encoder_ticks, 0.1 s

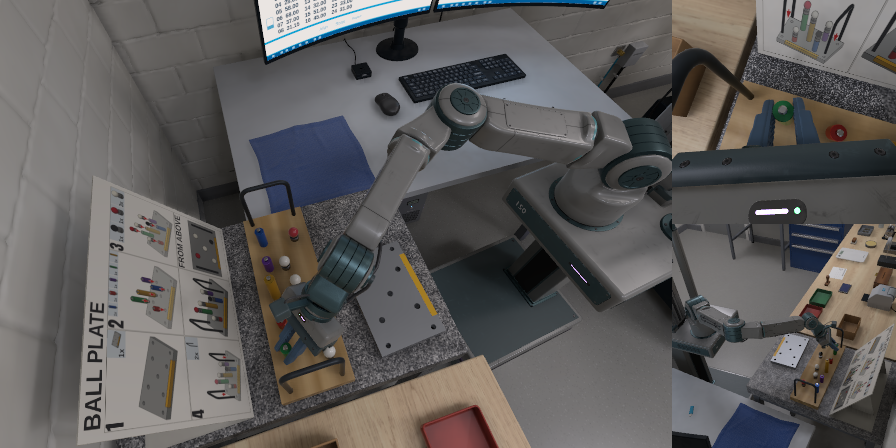R joints 33 77 80 72 88 -50 29, 824 46 979, 59 16 -79, 26 -96 0, 19. Torso joints 549. Camera 793 221 1643, -20 -49 -85, -92 40 -2
2427,2924,2957,2870,3052,1481,2376,19,549

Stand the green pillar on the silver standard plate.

2428,2914,2964,2869,3063,1472,2369,0,549
